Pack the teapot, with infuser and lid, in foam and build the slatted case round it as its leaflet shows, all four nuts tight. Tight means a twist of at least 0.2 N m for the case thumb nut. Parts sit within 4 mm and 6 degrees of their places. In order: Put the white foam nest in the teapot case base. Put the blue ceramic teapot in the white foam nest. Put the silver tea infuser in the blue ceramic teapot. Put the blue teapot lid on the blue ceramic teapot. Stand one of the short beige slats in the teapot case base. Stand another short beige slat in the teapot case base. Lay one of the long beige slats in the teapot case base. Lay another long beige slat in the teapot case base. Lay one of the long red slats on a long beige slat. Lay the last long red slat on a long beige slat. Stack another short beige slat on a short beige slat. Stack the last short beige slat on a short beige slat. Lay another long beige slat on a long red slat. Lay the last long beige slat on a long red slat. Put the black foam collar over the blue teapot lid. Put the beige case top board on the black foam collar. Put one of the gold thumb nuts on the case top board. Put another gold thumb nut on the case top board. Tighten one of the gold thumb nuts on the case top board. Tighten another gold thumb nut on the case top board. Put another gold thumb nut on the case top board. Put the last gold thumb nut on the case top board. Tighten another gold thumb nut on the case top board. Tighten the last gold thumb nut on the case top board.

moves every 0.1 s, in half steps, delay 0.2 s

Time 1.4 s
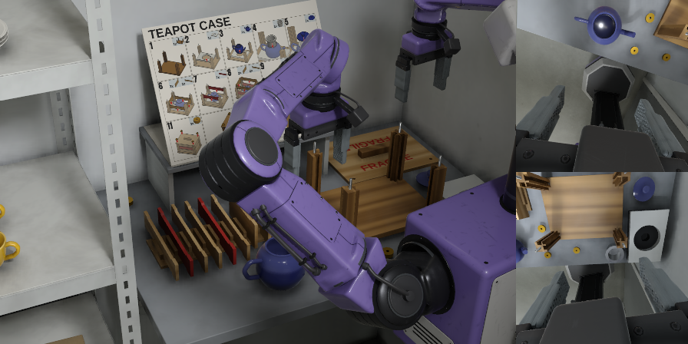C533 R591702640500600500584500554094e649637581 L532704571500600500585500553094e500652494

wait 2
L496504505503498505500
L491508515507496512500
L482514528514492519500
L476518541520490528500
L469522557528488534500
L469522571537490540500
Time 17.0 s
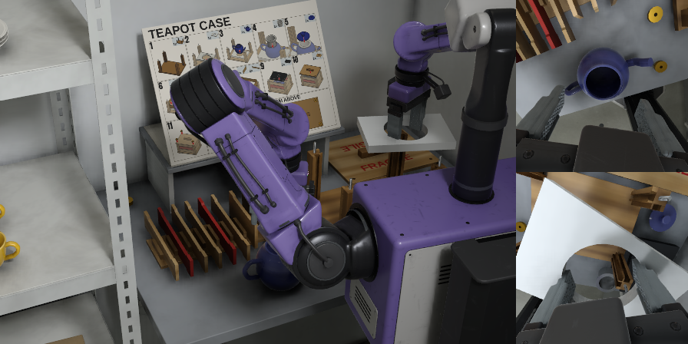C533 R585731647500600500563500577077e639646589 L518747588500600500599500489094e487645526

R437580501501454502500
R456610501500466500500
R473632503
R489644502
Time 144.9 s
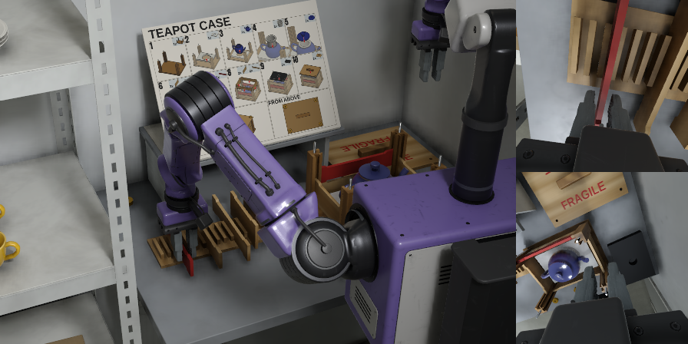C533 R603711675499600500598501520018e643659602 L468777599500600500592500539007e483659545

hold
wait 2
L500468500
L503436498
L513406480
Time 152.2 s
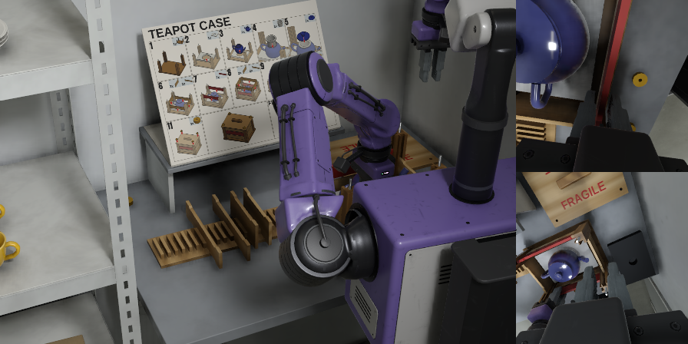C533 R603711675499600500598501520018e643659602 L567762622500600500541500409018e524660568

R476508480 L499468498
R448516459500502500500 L497438499e483476480
R420522437500502500497 L491404501
R401526418 L482382502500502500500
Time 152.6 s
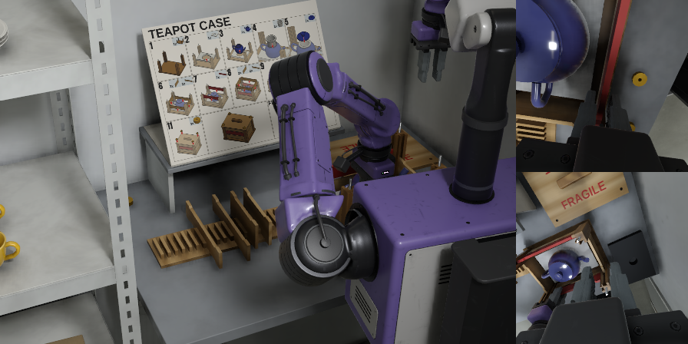C533 R601712674499600500598501520023e642658601 L567760622500600500541500409018e523658566

R389530409500502500500 L461376506
R385534407500502500500 L438384510500504500500
R383536408500504500500e451484474 L409412517498504501500
R380538410 L383444521498506501500
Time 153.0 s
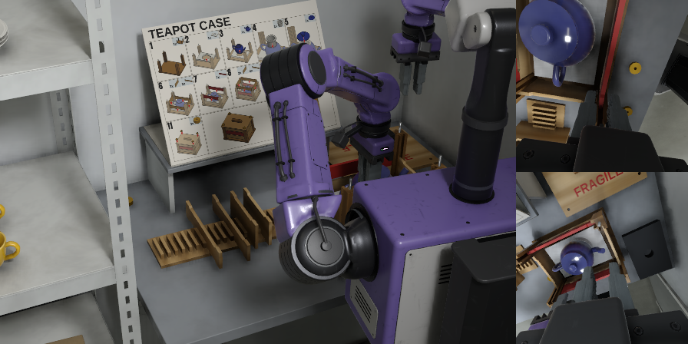C533 R587716662500600500598500519020e637653596 L563743623500600501540500408018e518652560

R380534410 L367484522498506501500
R380532410500502500500 L363512522498508501500
R382530409498504501500 L363528522498508501500e423530494
R387530410 L369534521501508502500
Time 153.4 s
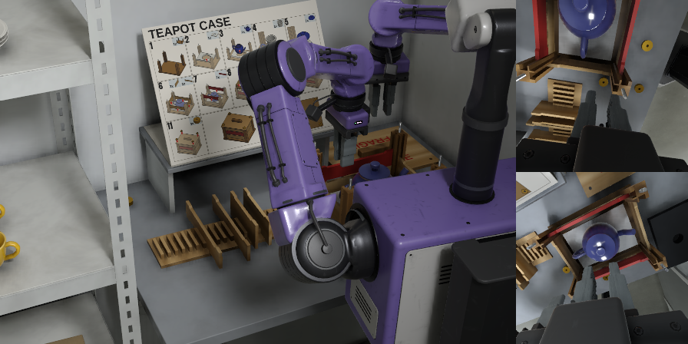C533 R568721648500600500599500517020e627652592 L546734626500600500537500407018e507651556

R401528420 L384532518501506502500
R420524437500502500500 L407528513
R448516459 L439518508
hold
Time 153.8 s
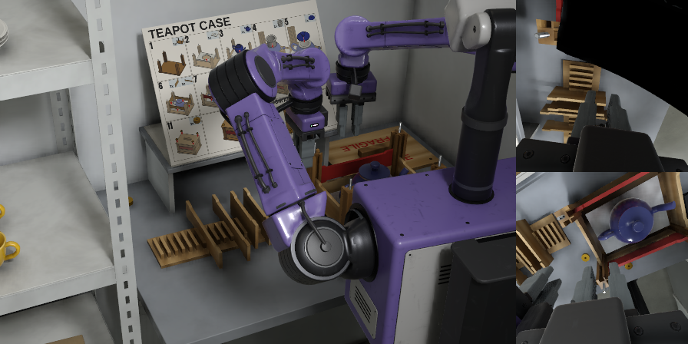C533 R551726635500600500599500516020e617653588 L526739629500600500534500406018e497656555

L489504502
hold
hold
L500500500500502500500
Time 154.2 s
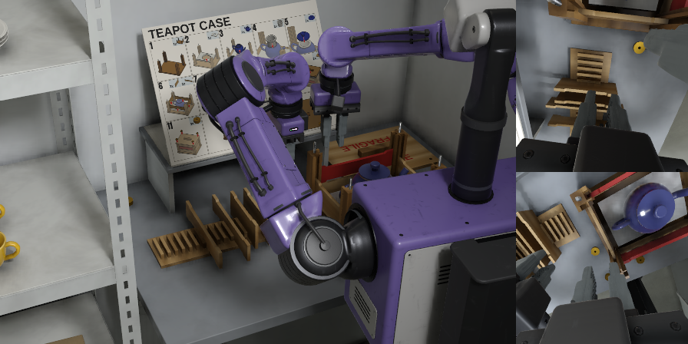C533 R546727631500600500599500515020e614654587 L520741630500600500533500406018e495657555

hold
hold
hold
hold
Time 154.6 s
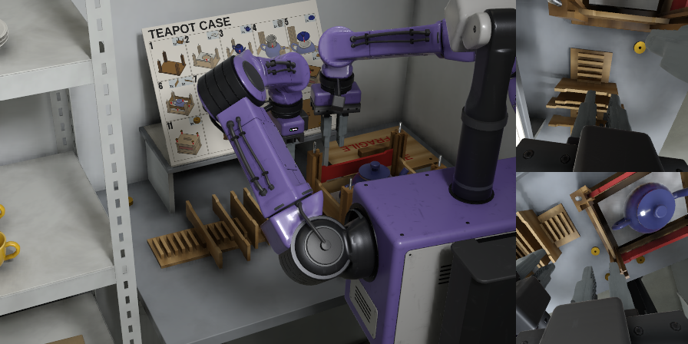C533 R546727631500600500599500515020e614654587 L520741630500600500533500405018e495657555

hold
B500500505
B500500518
R499500498 B500500537
L496500498500498500500 B500500554
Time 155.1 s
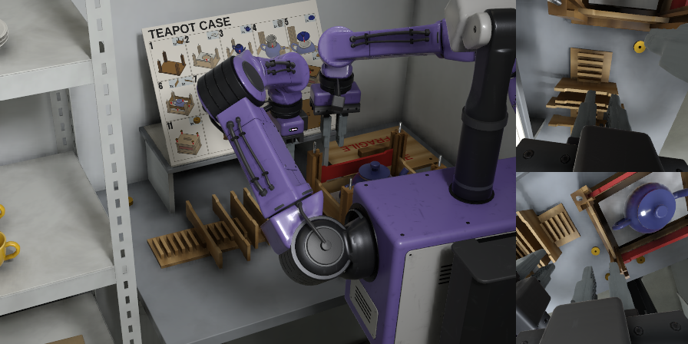C533 R545727630500600500599500517020e613654587 L519741629500600500534500406018e494657554

R492500495 B500500564
L495500496 B500500564
B500500556
B500500541
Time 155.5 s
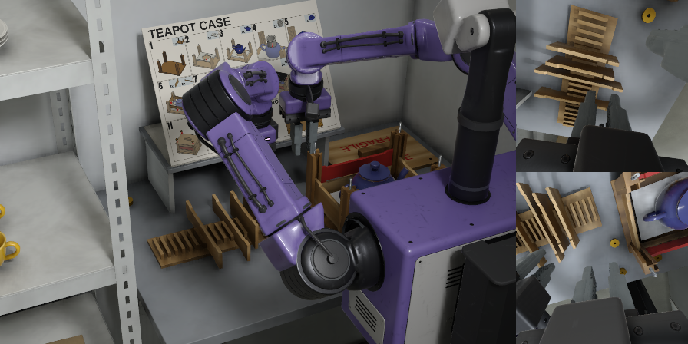C533 R525727620500600500595500532020e600654590 L500741615500600500550500413018e488657537

L504498502 B500500521
R505500504
R505500504 L505500504
hold
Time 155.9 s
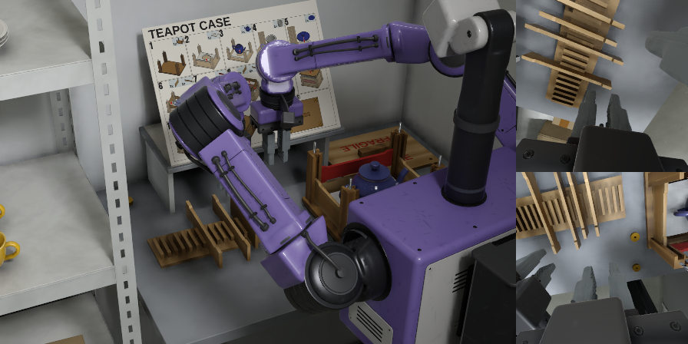C533 R516727615500600500592500540020e593654590 L492741607500600500556500417018e487657529

hold
hold
hold
hold
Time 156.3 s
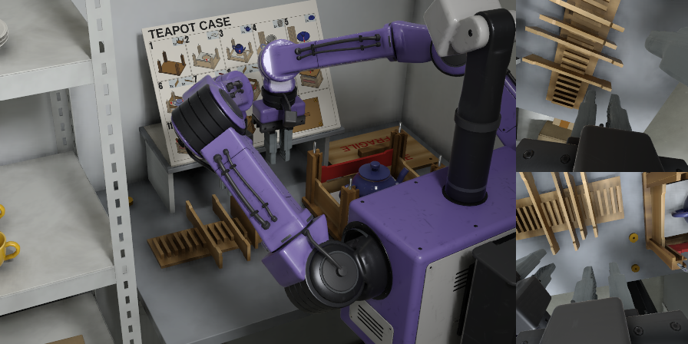C533 R517727615500600500592500539020e594654590 L492741608500600500556500417018e487657529

hold
L504516514515504493482
R498504501 L505532527527508486500
R494532509 L507548541539512480500
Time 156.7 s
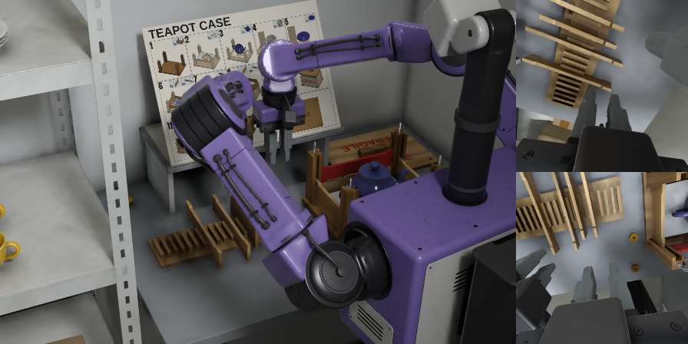C533 R517727615500600500592500539020e594654590 L493741608500600501556501417004e487657529

R486566518 L505552546543514475500
R477602531 L506556548545516474500
R471626537 L509558549545516474500
R472640541 L511566547546514471500
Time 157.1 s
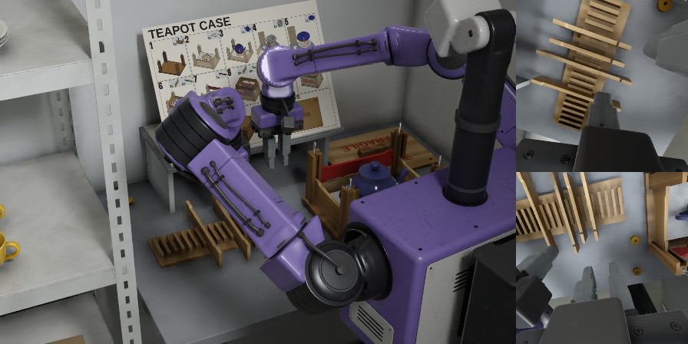C533 R516735617500600500592500539020e591658592 L494749615512597521551512415000e479664526

R476644536e464596541 L510574546544514472500
R482630528e472590539 L506582536537512477500
R487606520 L503580527529508482500
R491570513 L502560515519504488500
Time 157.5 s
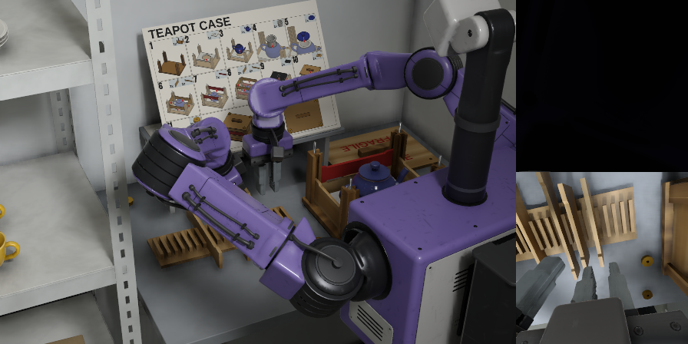C533 R512754623501600499592500540020e585668595 L495758621527589538547523415000e472673524

L503534508
hold
hold
hold
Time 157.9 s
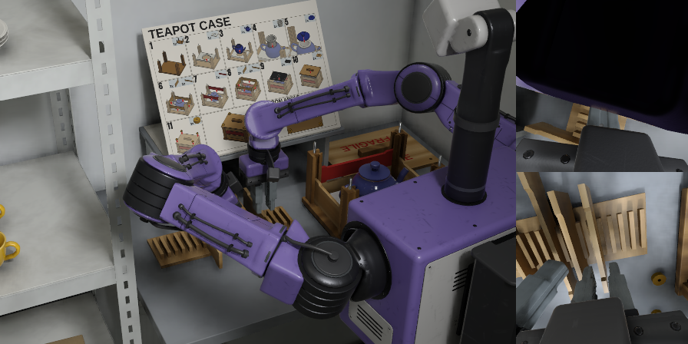C533 R510765625500600500592500539020e583678599 L495767623533582546546528416000e467685524

hold
R498516501 L497508499
R497532502501498502500 L496516500502502499500
R497540502 L494520499
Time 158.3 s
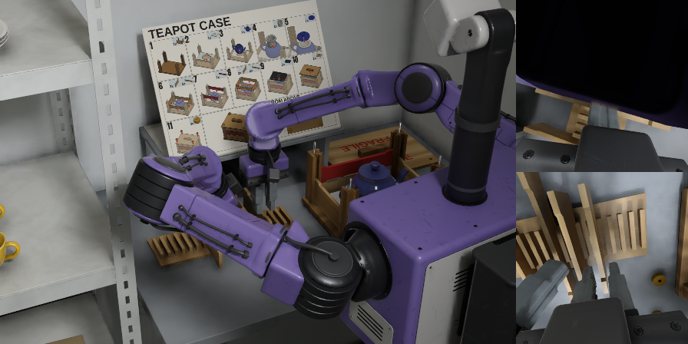C533 R510765625500600500592500539020e582678599 L495767623533582546546529416000e467685524

R497538502e497528511 L497522499
R498528501e501524513 L499518498
R500520500498500501480 L500516500
L500516500
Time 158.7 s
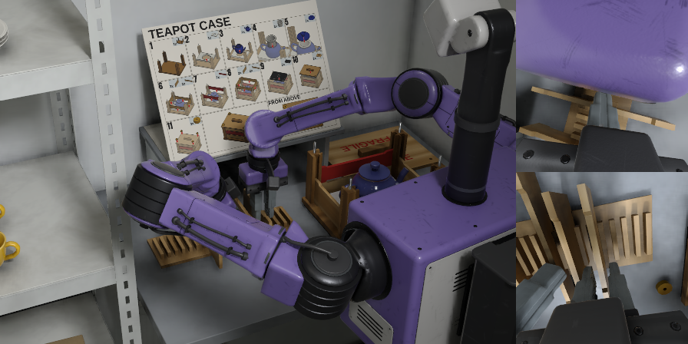C533 R510771625500600500592500540020e582682600 L495770623534582547546529416000e466687524

L500522500498500501500
R499504503500500500500 L500524500
R498502504 L500526500
R498498504499500498500
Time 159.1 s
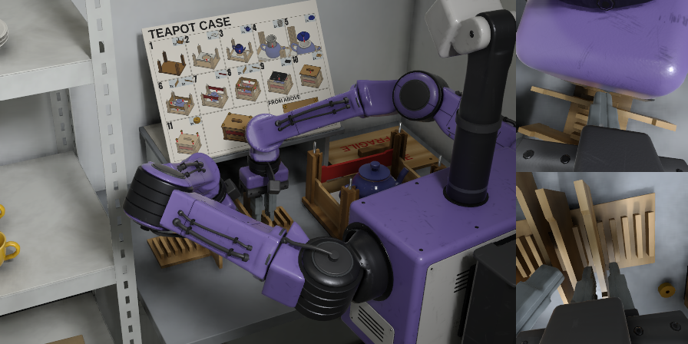C533 R510772625499600500592501540007e582683601 L495770623534581547546530416000e466688524

R498494504496500498500
R498488504
R499484503493500497500
R498484501493500497500
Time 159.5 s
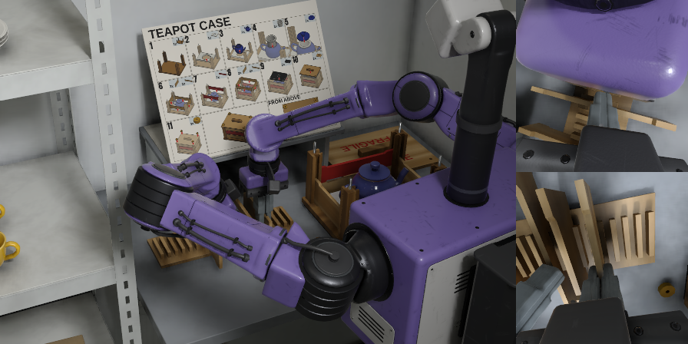C533 R510772625500600499592501540006e582684601 L495770623534581548546530416000e466688524

R498482501493500497500
hold
hold
hold
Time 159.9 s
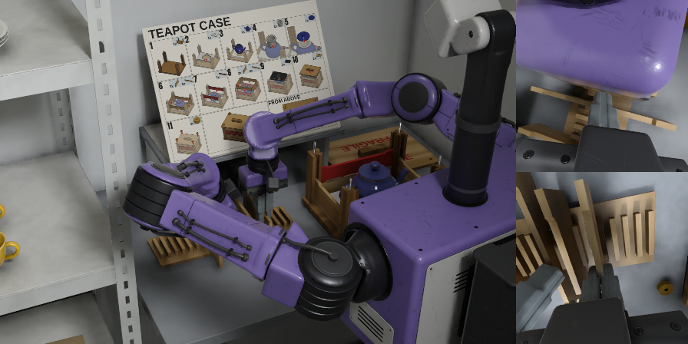C533 R510772625501600497591501540007e582685601 L495770623534581547546530416000e466688524

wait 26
R498486501
hold
hold
hold
hold
hold
hold
hold
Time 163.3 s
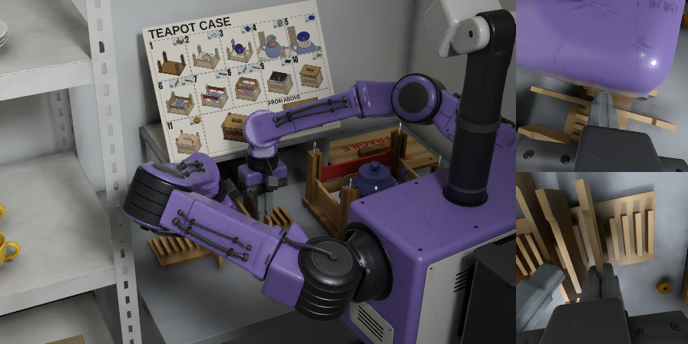C533 R510771625501600496591501540006e582685601 L495770624534581547546530416000e466688524

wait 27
R498486501
hold
hold
hold
hold
hold
hold
hold
hold
hold
hold
hold
hold
hold
hold
hold
hold
hold
hold
R499488498
hold
hold
hold
hold
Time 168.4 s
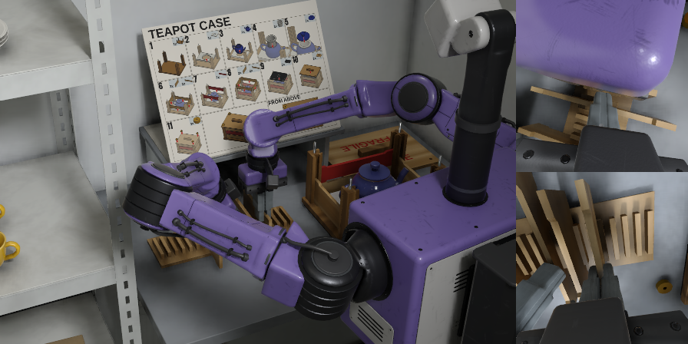C533 R510771625501600496591501540006e582685601 L495770624534581547546529416000e466688524

hold
hold
R500488500
hold
hold
hold
hold
R497488499
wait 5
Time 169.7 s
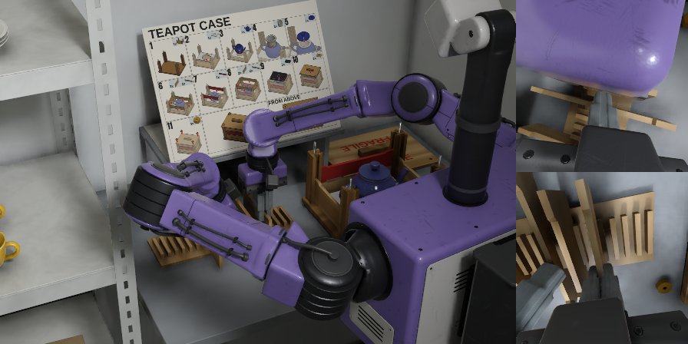C533 R510771625501600496591500540006e582685601 L495770624534581547546530416000e466688524

hold
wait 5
R502494499
hold
R498504504
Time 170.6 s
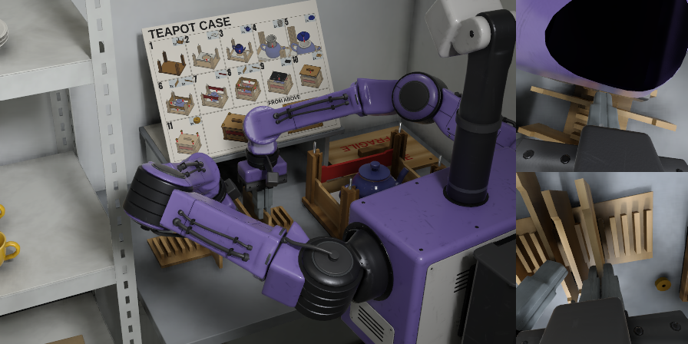C533 R510768625501600496592501540006e582684601 L495770624534581548546530416000e466688524

R502480503 L499512498
R507448503 L499492498
R521414508 L501466497
R541390512 L502438496
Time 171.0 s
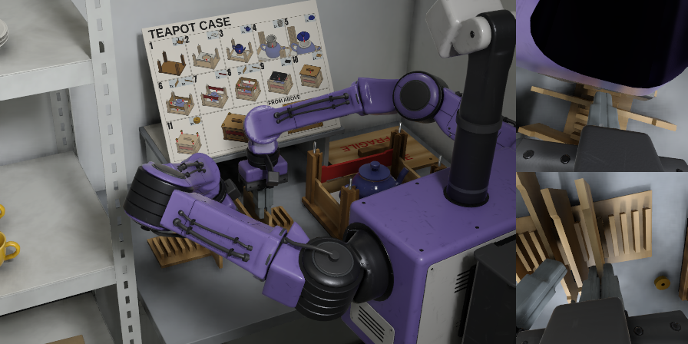C533 R510768625501600496592501540006e583682601 L495770624534581547546530416000e466688524

R564378516e568406511 L503424498
R581376520500500500500e581404513 L503430498
R589382525500500500500e590410512 L503454501
R590388527e591418507
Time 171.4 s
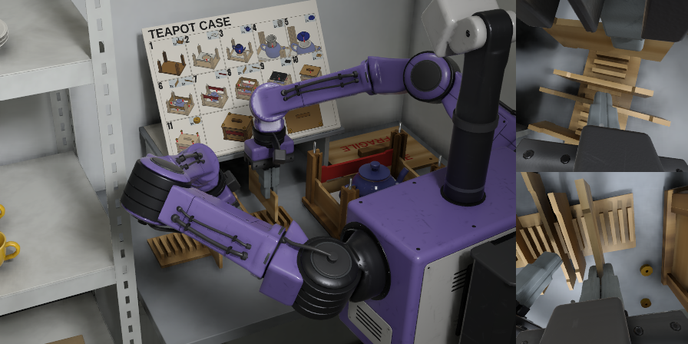C533 R516751627501600496592501540006e592668602 L495762623534582547546529416000e467682522

R581404525e582434503 L498492501
R571422519e570448499
R550450511e547468499
R529474505e526484500
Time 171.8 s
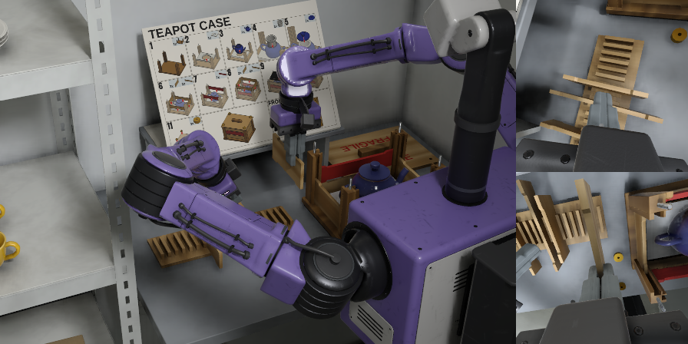C533 R529735631500600497592501540006e605656603 L495758623534582546545529416000e467681521

hold
R503498501502500499500
hold
hold
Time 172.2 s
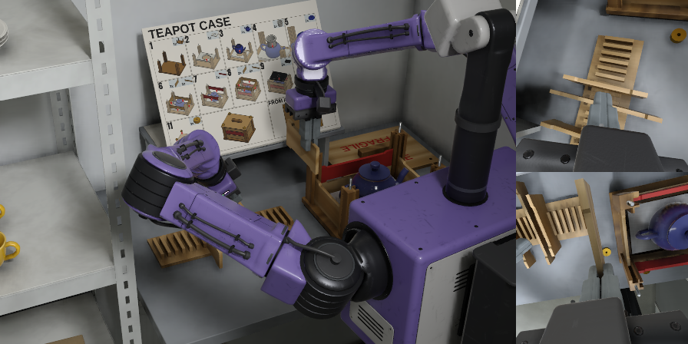C533 R534730632501600496591501540006e608654603 L495758623534582546545529416000e467681521

R503500501500500500500
hold
hold
R500500500e487488480
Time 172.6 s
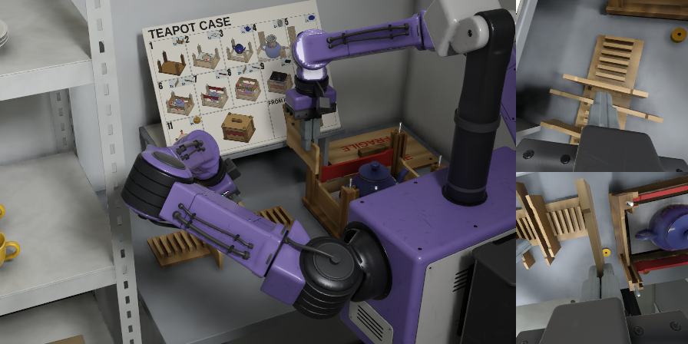C533 R534730632501600497591501540006e608654603 L495758623534582546545529416000e467681521

Re477480463
Re468474449
Re472480456
hold
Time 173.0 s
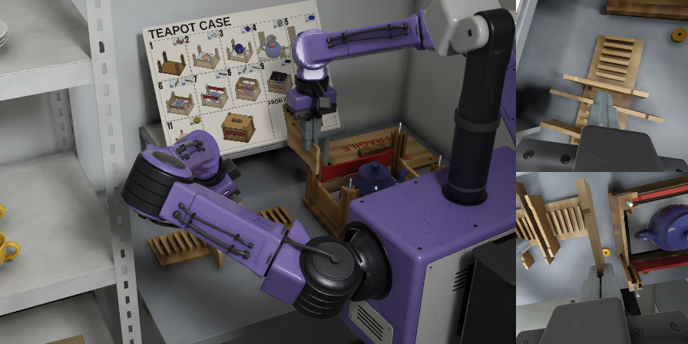C533 R534730632501600497591501540006e606652599 L495758623534582546545529416000e467681521

hold
R501500502
hold
hold
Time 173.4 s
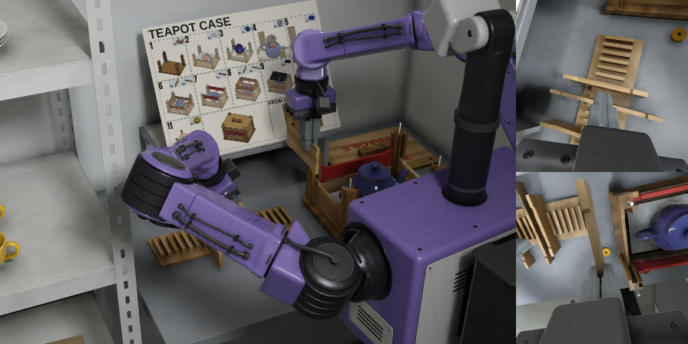C533 R534730632501600497591501540006e604650596 L495758623534582546545529416000e467681521

R503496501
R515484505
R536466513
R569452520
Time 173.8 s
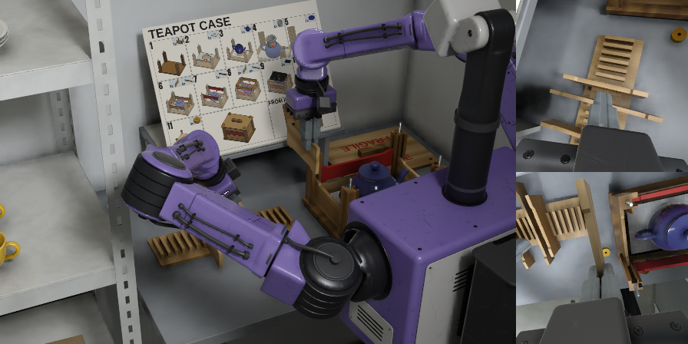C533 R535729632501600497591501540006e604650595 L495758623534582546545529416000e467681521

R600446527502500499500
R623458534
R637474537502500499500
R642490539
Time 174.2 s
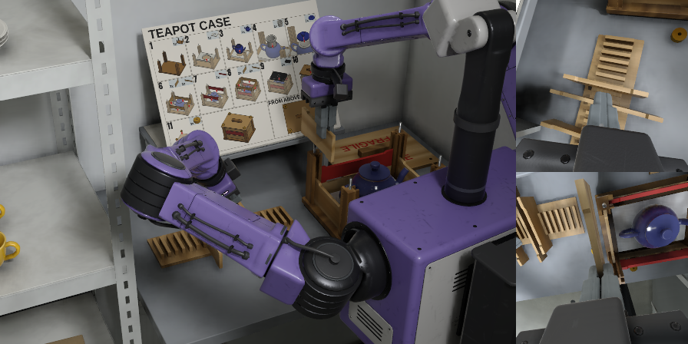C533 R547722636500600498592501540006e615644595 L495758623534582546545529416000e467681521

R645498539502500499500
R644502542e610488499
R644502545502498499500
R644502545
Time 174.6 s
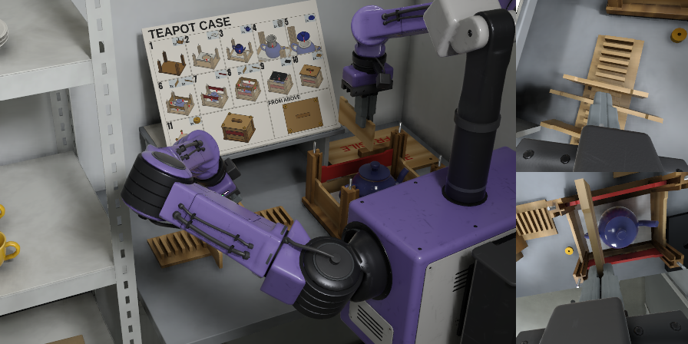C533 R569721642500600499592500540006e631640594 L495758623534582546545529416000e467681521

R642508543502498499500
R637526537502500499500
R622548530
R588566520502500499500e557522512
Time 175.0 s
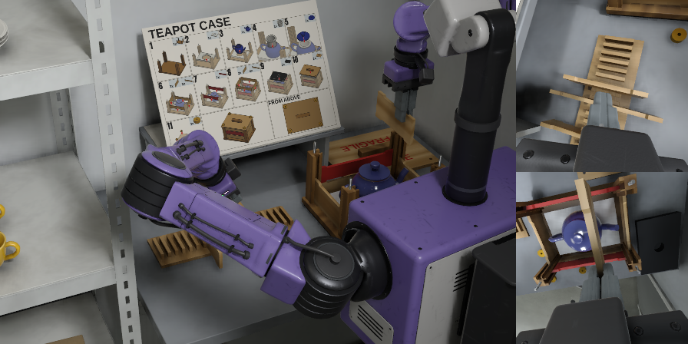C533 R590722649500600499591501541006e647641593 L495758623534582546545529416000e467681521

R553572514
R524554508
hold
hold
